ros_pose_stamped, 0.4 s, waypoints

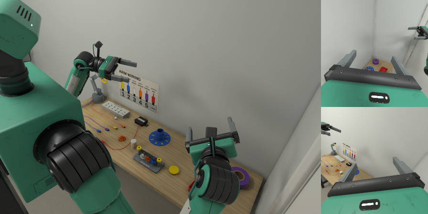R 410 -400 554, 80 59 -7, 56 -71 43, 110. L 484 47 539, 55 -83 -10, -83 -53 -13, 108. Base. Camera -59 -610 970, 61 53 -59, 68 -73 5
right_pose: {position: {x: 0.4105, y: -0.4003, z: 0.5543}, orientation: {x: -0.628, y: -0.375, z: -0.678, w: 0.067}}
right_gripper: {position: 0.1100}
left_pose: {position: {x: 0.4841, y: 0.0468, z: 0.5390}, orientation: {x: 0.628, y: -0.394, z: 0.611, w: 0.279}}
left_gripper: {position: 0.1083}
base: {forward: 0.0000, left: 0.0000, turn_left: 0.000}

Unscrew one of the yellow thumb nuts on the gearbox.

right_pose: {position: {x: 0.4107, y: -0.4005, z: 0.5543}, orientation: {x: -0.628, y: -0.375, z: -0.679, w: 0.066}}
left_pose: {position: {x: 0.4921, y: 0.0203, z: 0.4882}, orientation: {x: 0.563, y: -0.588, z: 0.572, w: 0.105}}
left_gripper: {position: 0.0843}
base: {forward: -0.0001, left: 0.0000, turn_left: 0.000}
